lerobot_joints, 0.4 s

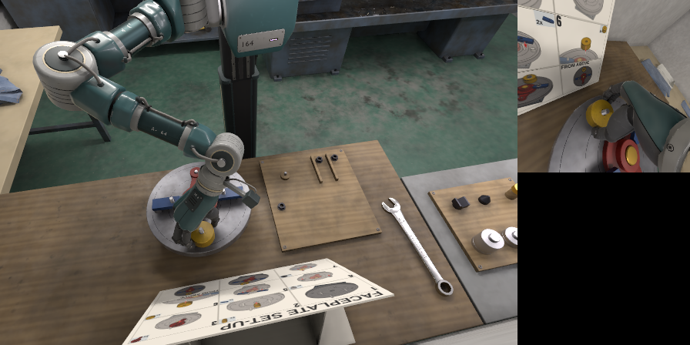R joints 93 51 -111 108 56 -93 128, 531 -259 84, 1 2 -100, 41 -91 -2, 54, tips 14 11 125, 24 80 126, 6 80 125, -10 43 56, -22 42 51. Torso joints 748. Base. Camera 840 -230 734, -55 19 -82, 30 95 2
{"j1.pos": 93.4, "j2.pos": 50.5, "j3.pos": -111.0, "j4.pos": 107.9, "j5.pos": 56.3, "j6.pos": -92.8, "j7.pos": 128.0, "grip.pos": 56, "thumb_x.pos": 14.4, "thumb_y.pos": 11.3, "thumb_z.pos": 124.6, "index_x.pos": 23.8, "index_y.pos": 80.4, "index_z.pos": 125.9, "middle_x.pos": 5.8, "middle_y.pos": 79.8, "middle_z.pos": 125.4, "ring_x.pos": -9.7, "ring_y.pos": 43.0, "ring_z.pos": 56.1, "little_x.pos": -22.0, "little_y.pos": 42.1, "little_z.pos": 50.9, "t1.pos": 747.9, "forward.pos": 0.0, "left.pos": 0.0, "turn_left.pos": 0.0}

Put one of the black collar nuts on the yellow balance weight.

{"j1.pos": 93.4, "j2.pos": 50.5, "j3.pos": -111.0, "j4.pos": 107.9, "j5.pos": 56.3, "j6.pos": -92.8, "j7.pos": 128.0, "grip.pos": 70, "thumb_x.pos": 15.3, "thumb_y.pos": 5.8, "thumb_z.pos": 124.7, "index_x.pos": 23.8, "index_y.pos": 87.7, "index_z.pos": 125.8, "middle_x.pos": 5.8, "middle_y.pos": 87.8, "middle_z.pos": 125.4, "ring_x.pos": -9.7, "ring_y.pos": 40.4, "ring_z.pos": 62.8, "little_x.pos": -20.8, "little_y.pos": 39.6, "little_z.pos": 57.3, "t1.pos": 747.9, "forward.pos": 0.0, "left.pos": 0.1, "turn_left.pos": 0.0}
